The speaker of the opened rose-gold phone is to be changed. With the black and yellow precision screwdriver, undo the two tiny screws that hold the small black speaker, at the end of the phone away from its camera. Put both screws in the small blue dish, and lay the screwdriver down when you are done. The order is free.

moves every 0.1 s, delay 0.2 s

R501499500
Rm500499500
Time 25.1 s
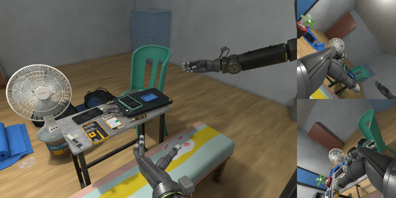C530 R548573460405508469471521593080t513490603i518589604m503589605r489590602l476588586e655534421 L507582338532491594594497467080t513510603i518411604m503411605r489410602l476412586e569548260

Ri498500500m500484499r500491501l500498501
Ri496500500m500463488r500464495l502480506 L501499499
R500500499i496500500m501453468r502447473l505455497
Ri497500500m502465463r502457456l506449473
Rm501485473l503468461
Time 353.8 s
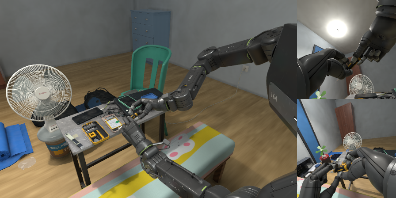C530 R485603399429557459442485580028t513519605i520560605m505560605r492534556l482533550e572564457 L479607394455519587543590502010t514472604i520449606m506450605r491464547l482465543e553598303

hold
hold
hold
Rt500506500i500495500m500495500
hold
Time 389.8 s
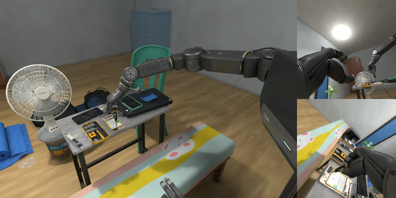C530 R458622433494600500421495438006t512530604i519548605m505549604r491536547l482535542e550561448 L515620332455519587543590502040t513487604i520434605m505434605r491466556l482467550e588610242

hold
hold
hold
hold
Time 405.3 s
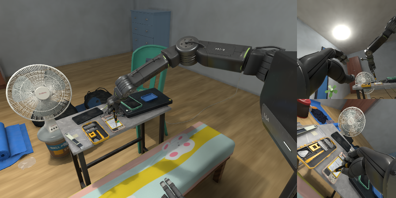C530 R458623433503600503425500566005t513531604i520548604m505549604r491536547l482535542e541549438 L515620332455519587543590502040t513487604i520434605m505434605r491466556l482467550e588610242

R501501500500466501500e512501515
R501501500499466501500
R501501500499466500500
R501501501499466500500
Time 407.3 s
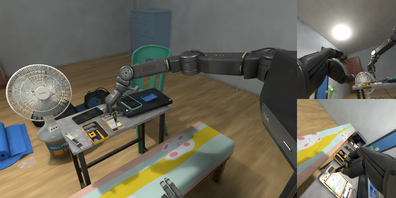C530 R458623432497600503427500431005t511531604i519548604m505549604r491536547l482535542e546563443 L515620332455519587543590502040t513487604i520434605m505434605r491466556l482467550e589609242

R501494500501529500500t503517493e510478516
R501497500501544501500
R503498499500551502500
R503499498499552502500e499469501
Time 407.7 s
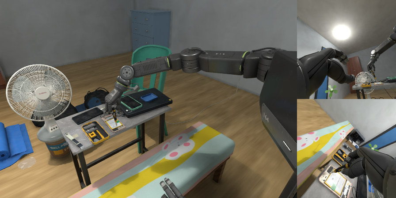C530 R457622433498600505420502440005t511531604i519548604m505549604r491536547l482535542e548560446 L515620332455519587543590502040t513487604i520434605m505434605r491466556l482467550e589610242

R503499498499555502500
R501498498500560502500
R500497499501565503500
R499497500502567503500e472498465
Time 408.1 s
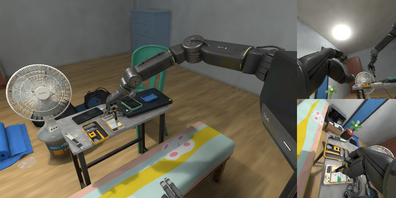C530 R458622432501600506400502496005t512530604i519548604m505549604r491536547l482535542e549549448 L515620332455519587543590502040t513487604i520434605m505434605r491466556l482467550e588610242

R499498500502568503500
R500499499503568502500
R502500498502555501500
R503500497501534500500
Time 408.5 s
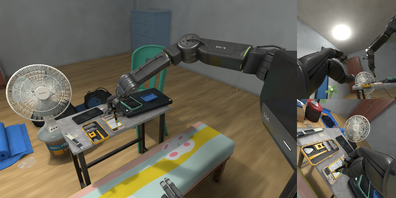C530 R458621433503600504424499565005t512530604i519548604m505549604r491536547l482535542e541547439 L515620332455519587543590502040t513487604i520434605m505434605r491466556l482467550e588609242

hold
hold
hold
hold
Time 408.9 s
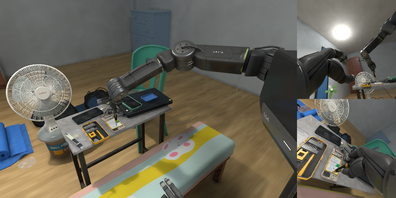C530 R458621432504600504462497593005t512530604i519548604m505549604r491536547l482535542e535551428 L515620332455519587543590502040t513487604i520434605m505434605r491466556l482467550e588609242

hold
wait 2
R500499501i499491497m500490495
R500499503
hold
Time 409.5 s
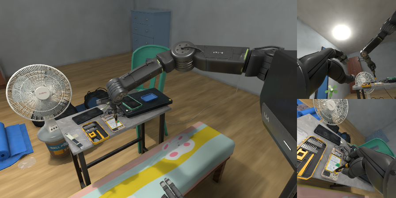C530 R458622432504600504463498593006t512530604i519548604m505549604r491536547l482535542e535552427 L515620332455519587543590502040t513487604i520434605m505434605r491466556l482467550e588609242

hold
hold
hold
hold
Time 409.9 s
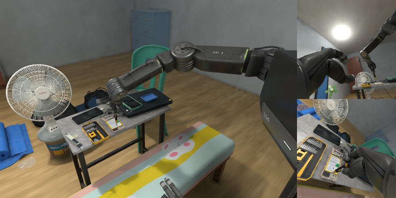C530 R458622433504600504463498593005t512530604i520548605m505549604r491536547l482535542e535552427 L515620332455519587543590502040t513487604i520434605m505434605r491466556l482467550e588609242

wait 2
R500500500
R499501500
R499502500
R500502500t503517494i497490496
R501502500
R501502500
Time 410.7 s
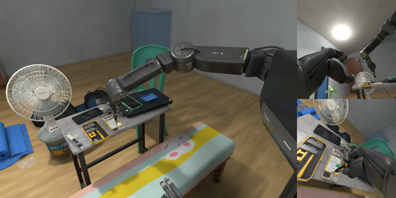C530 R458622433504600504463498593005t512530604i520548605m505549604r491536547l482535542e534552426 L515620332455519587543590502040t513487604i520434605m505434605r491466556l482467550e588609242

hold
hold
hold
Ri499491496
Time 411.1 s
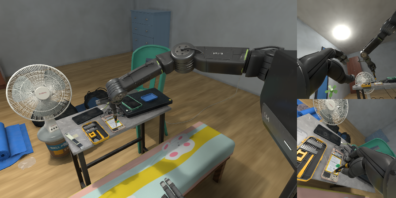C530 R458622433504600504463498593006t512530604i519548605m505549604r491536547l482535542e534553426 L515620332455519587543590502040t513487604i520434605m505434605r491466556l482467550e588609242

hold
hold
R501499500
R501494500
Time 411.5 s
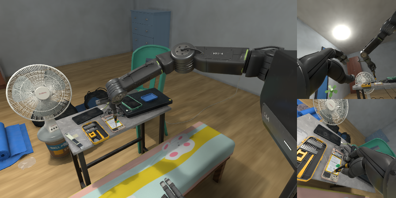C530 R458623433504600504463498593006t512530604i520548604m505549604r491536547l482535542e534553426 L515620332455519587543590502040t513487604i520434605m505434605r491466556l482467550e588609242

R502493500
hold
R502498500
hold
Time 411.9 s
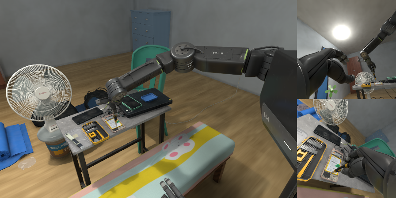C530 R458622433504600504463498593006t512530604i520548604m505549604r491536547l482535542e534552426 L515620332455519587543590502040t513487604i520434605m505434605r491466556l482467550e588609242

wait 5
R501500500
R501501500
hold
R501502500
R501502500
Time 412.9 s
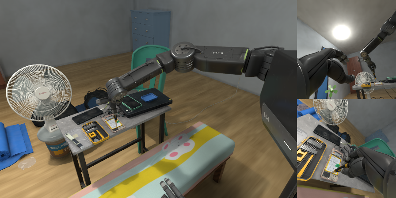C530 R458622433504600504463498593006t512530604i520548604m505549604r491536547l482535542e535552427 L515620332455519587543590502040t513487604i520434605m505434605r491466556l482467550e588609242

R501502500
hold
hold
R502500500
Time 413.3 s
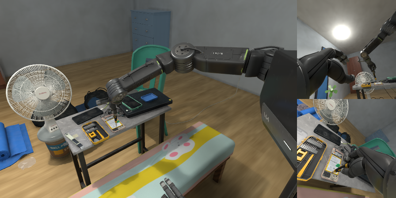C530 R458623433504600504463498593006t512530604i520548604m505549604r491536547l482535542e534553427 L515620332455519587543590502040t513487604i520434605m505434605r491466556l482467550e588609242

hold
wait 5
R501496500
R501493500
R501493500
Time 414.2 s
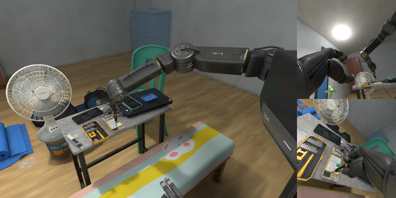C530 R458623433504600504463498593006t512530604i520548604m505549604r491536547l482535542e535553427 L515620332455519587543590502040t513487604i520434605m505434605r491466556l482467550e588609242

R502495499e498494498
Re498496497
hold
hold
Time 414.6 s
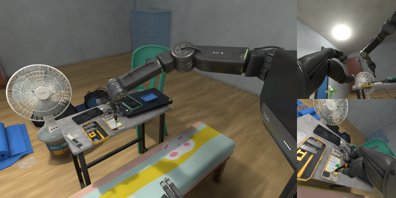C530 R458621433504600504463498593006t512530604i520548604m505549604r491536547l482535542e535552427 L515620332455519587543590502040t513487604i520434605m505434605r491466556l482467550e588609242

hold
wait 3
R502501500
R502502500
R502503500
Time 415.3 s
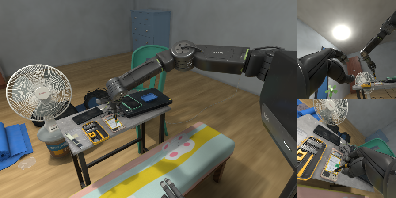C530 R458621432504600504463498593006t512530604i520548604m505549604r491536547l482535542e535551427 L515620332455519587543590502040t513487604i520434605m505434605r491466556l482467550e588609242

R501502500
R501502500
R501502500
hold
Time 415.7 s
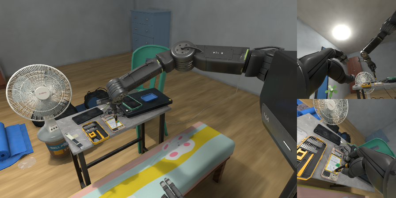C530 R458622432504600504463498593006t512530604i520548604m505549604r491536547l482535542e535551427 L515620332455519587543590502040t513487604i520434605m505434605r491466556l482467550e588609242

hold
hold
hold
hold
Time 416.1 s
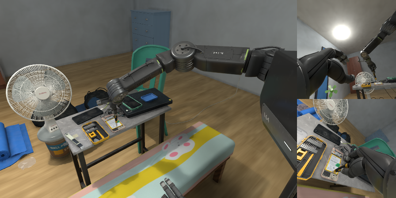C530 R458622432504600504463498593006t512530604i520548604m505549604r491536547l482535542e534552427 L515620332455519587543590502040t513487604i520434605m505434605r491466556l482467550e588609242

R501501500500488500500
R501501500500476500500t503518492i498492497
R502501500500467500500
R502501500500464500500
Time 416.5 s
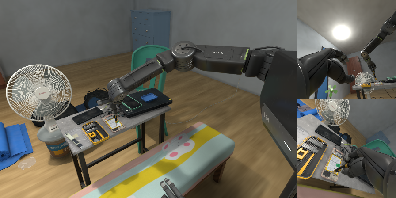C530 R458622432504600505461497592006t512530604i520548604m505549604r491536547l482535542e535551427 L515620332455519587543590502040t513487604i520434605m505434605r491466556l482467550e588609242

R502501500500463500500e517492527
R502501500500464500500
R502501500499474500500t500517493
hold
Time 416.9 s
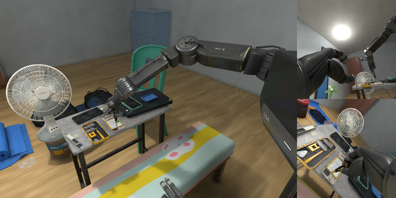C530 R458623432502600507425497566005t514531604i519549605m505549604r491536547l482535542e540548437 L515620332455519587543590502040t513487604i520434605m505434605r491466556l482467550e588609242

hold
hold
hold
R501495500
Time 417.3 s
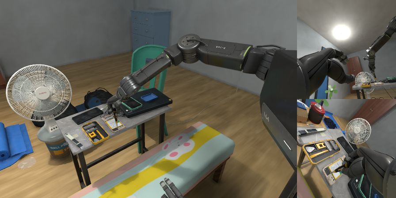C530 R458623433501600506415498552006t514531604i519549605m505549604r491536547l482535542e543547441 L515620332455519587543590502040t513487604i520434605m505434605r491466556l482467550e588609242

R501492500500503500500t499516494i498490496
R500493500500518500500
R500496500500535501500
R500499500500548501500e476510463
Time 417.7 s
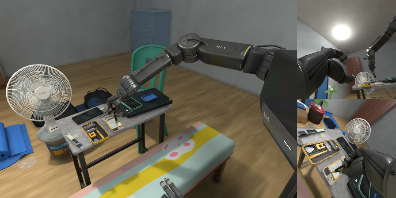C530 R458622433501600506416498554006t513530604i519549605m505549604r491536547l482535542e543547441 L515620332455519587543590502040t513487604i520434605m505434605r491466556l482467550e588609242

R501500500501551501500
R502499499501538500500
R502499499501521500500
hold
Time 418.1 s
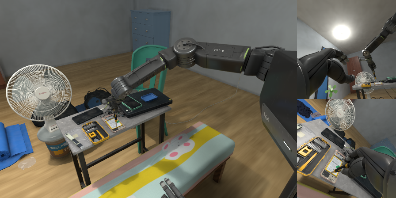C530 R458622433503600504453498588006t512530604i519548604m505549604r491536547l482535542e537549432 L515620332455519587543590502040t513487604i520434605m505434605r491466556l482467550e588609242

Rt501518493i499492497
hold
hold
hold
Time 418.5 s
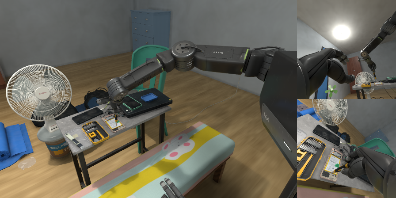C530 R458621433504600504464497593006t512530604i519548604m505549604r491536547l482535542e535551428 L515620332455519587543590502040t513487604i520434605m505434605r491466556l482467550e589609242

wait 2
R501500500
R500501500
R500502500
R500502501
R501502501
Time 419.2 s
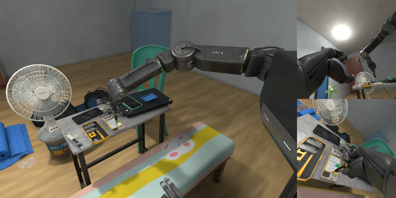C530 R458622433504600505464497593006t512530604i519548604m505549604r491536547l482535542e535551427 L515620332455519587543590502040t513487604i520434605m505434605r491466556l482467550e589609242

R501502500
hold
hold
hold
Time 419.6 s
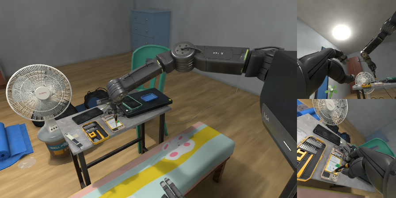C530 R458622433503600505464497593006t512530604i519548604m505549604r491536547l482535542e535552427 L515620332455519587543590502040t513487604i520434605m505434605r491466556l482467550e588609242

hold
hold
hold
hold
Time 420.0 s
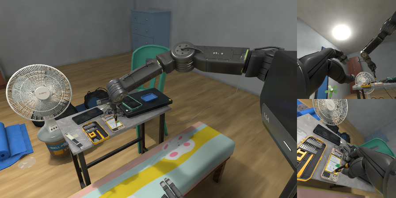C530 R458623433503600505464497593006t512530604i519548604m505549604r491536547l482535542e535552427 L515620332455519587543590502040t513487604i520434605m505434605r491466556l482467550e588609242

R501501500500488500500
R501501500500476500500
R502501501500467500500e515488528 Le498500500
R502501500500463500500
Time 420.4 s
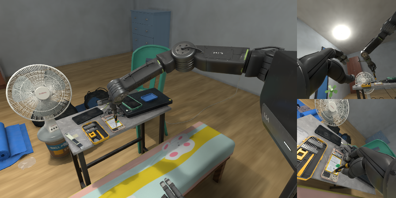C530 R458623433503600505458497591006t512530604i519548604m505549604r491536547l482535542e535552428 L515620332455519587543590502040t513487604i520434605m505434605r491466556l482467550e588610242

R502501500499462500500
R501501500499464500500
R501501500499474500500
hold
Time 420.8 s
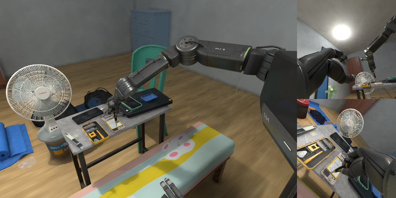C530 R458623433501600506425497566006t512530604i519548604m505549604r491536547l482535542e540548437 L515620332455519587543590502040t513487604i520434605m505434605r491466556l482467550e588609241

hold
hold
hold
R501501500500488500500
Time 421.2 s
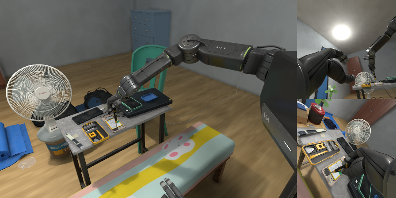C530 R458623433500600506415497552006t512530604i519548604m505549604r491536547l482535542e543548441 L515620332455519587543590502040t513487604i520434605m505434605r491466556l482467550e588609241

R501501500500476500500
R501501500500467500500
R501501499499464500500
R501499499499463501500
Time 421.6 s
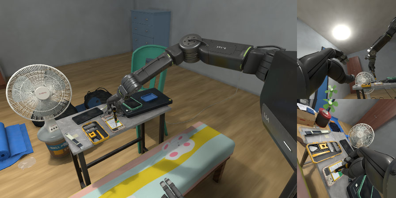C530 R458623433500600506408497538006t512530604i519548604m505549604r491536547l482535542e545548443 L515620332455519587543590502040t513487604i520434605m505434605r491466556l482467550e588609241

R501499500500464501500
R500499500500474501500
Rt503517493
hold
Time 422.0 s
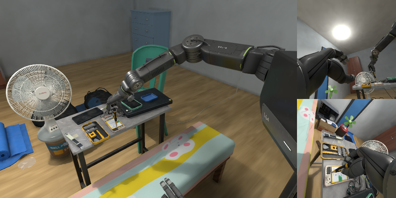C530 R458623433498600505400498498006t512530604i519548604m505549604r491536547l482535542e549549448 L515620332455519587543590502040t513487604i520434605m505434605r491466556l482467550e588609241

hold
R501499500
hold
R501497500
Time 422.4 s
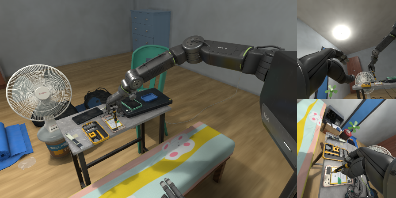C530 R458623433497600505401497490006t512530604i519548605m505549604r491536547l482535542e549550449 L515620332455519587543590502040t513487604i520434605m505434605r491466556l482467550e588609241

R501494500
R502493499500509500500
R503495499500525500500e496497497
R502497499500541500500e491496490
R501497500501551501500
